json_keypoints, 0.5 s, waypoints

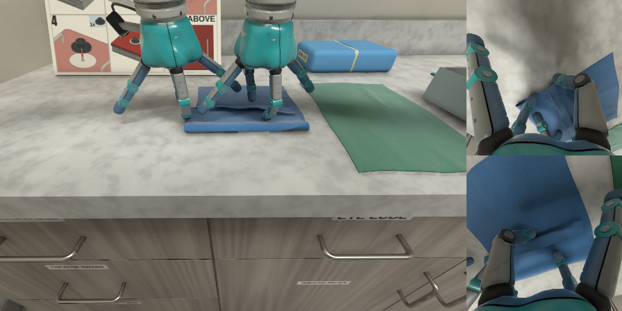R 482 -43 19, 17 0 -99, -93 -33 -16, 40, tips 0 -27 123, 96 0 108, 0 27 123, -96 0 108. L 480 86 21, 17 0 -99, 93 33 16, 40, tips 0 27 123, 96 0 108, 0 -26 123, -96 0 108. Base. Head 0 39. Camera 162 0 166, 78 0 -63, 0 -100 0
{"right": {"points": [461.5, -42.9, 137.4, 509.5, -32.7, 23.8, 453.7, -52.7, 14.3], "thumb": [0.0, -26.8, 123.1], "index": [96.0, 0.0, 108.4], "middle": [0.0, 26.8, 123.4], "ring": [-96.5, 0.0, 108.4]}, "left": {"points": [459.9, 85.2, 138.9, 508.3, 95.4, 25.5, 452.6, 75.7, 15.8], "thumb": [0.0, 26.9, 122.9], "index": [96.4, 0.0, 108.4], "middle": [0.0, -26.4, 123.3], "ring": [-96.2, 0.0, 108.3]}, "base": [0.0, 0.0, 0.000], "head": [0.001, 0.680]}

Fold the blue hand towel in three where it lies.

{"right": {"points": [527.8, -47.8, 142.0, 575.9, -37.5, 28.5, 520.0, -57.5, 18.9], "thumb": [0.0, -26.9, 123.1], "index": [95.6, 0.0, 108.8], "middle": [0.0, 26.9, 123.4], "ring": [-96.4, 0.0, 108.5]}, "left": {"points": [526.9, 81.0, 143.3, 575.0, 91.5, 29.9, 519.2, 71.4, 20.3], "thumb": [0.0, 26.2, 122.8], "index": [96.5, 0.0, 108.7], "middle": [0.0, -26.3, 123.4], "ring": [-96.3, 0.0, 108.2]}, "base": [0.1, 0.0, 0.000]}
